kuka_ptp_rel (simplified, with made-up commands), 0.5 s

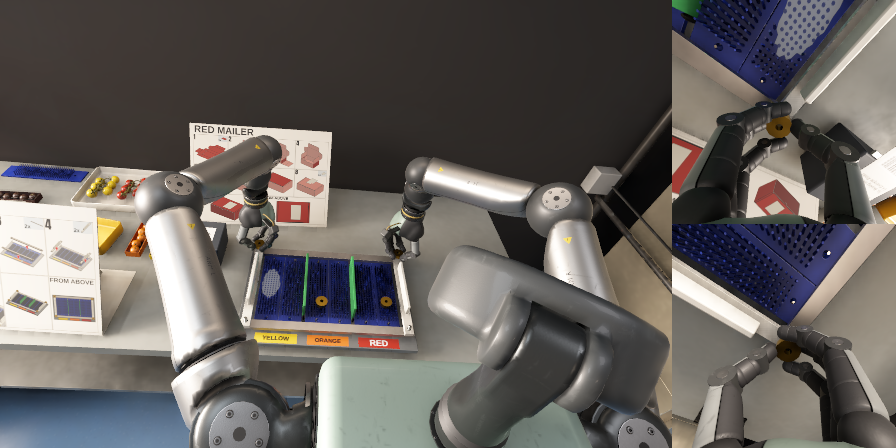R joints 113 7 -127 70 -66 34 113, 629 -86 47, -2 0 -100, 77 64 -2, 22, tips 0 -16 143, 23 2 141, 0 24 148, -23 4 142. L joints 112 32 -125 71 -76 26 70, 628 315 45, -4 0 -100, -56 83 2, 22, tips 0 15 143, 23 -1 140, 0 -25 147, -23 -1 140. Torso joints 668. Base. Camera -81 181 806, 73 -8 -68, 0 -99 11

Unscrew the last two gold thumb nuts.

R: PTP_REL {A1 0.11, A2 -0.40, A3 -0.91, A4 -0.38, A5 0.66, A6 0.45, A7 -55.37}
R: GRIP(8.1)
R: SET_thumb({thumb_x 0.0, thumb_y -11.8, thumb_z 6.6})
R: SET_index({index_x 0.0, index_y 4.2, index_z 1.8})
R: SET_middle({middle_x 0.0, middle_y 5.9, middle_z 2.3})
R: SET_ring({ring_x 0.0, ring_y 3.4, ring_z 1.8})
L: PTP_REL {A1 -0.14, A2 0.17, A3 0.36, A4 0.55, A5 0.01, A6 -0.43, A7 56.08}
L: GRIP(7.6)
L: SET_thumb({thumb_x 0.0, thumb_y 10.2, thumb_z 5.9})
L: SET_index({index_x 0.0, index_y -4.2, index_z 1.4})
L: SET_middle({middle_x 0.0, middle_y -2.6, middle_z 1.1})
L: SET_ring({ring_x 0.0, ring_y -4.1, ring_z 1.8})
SET_torso({t1 1.0})
